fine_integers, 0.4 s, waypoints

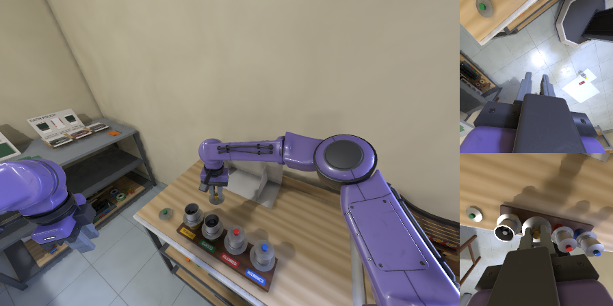R 553 -37 218, 0 -1 -100, -27 -96 1, 18. L 392 298 303, 0 0 -100, -99 -14 0, 21. Base. Camera 137 -15 714, 80 -14 -58, -18 -98 0
55350,-3707,21799,31019,-4326,33,1839,39162,29819,30305,-23735,20521,-16,2146,0,0,0

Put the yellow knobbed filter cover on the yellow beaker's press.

55846,6393,19358,31114,-4312,195,739,39138,29797,30294,-23742,20528,-25,2146,5,3,6
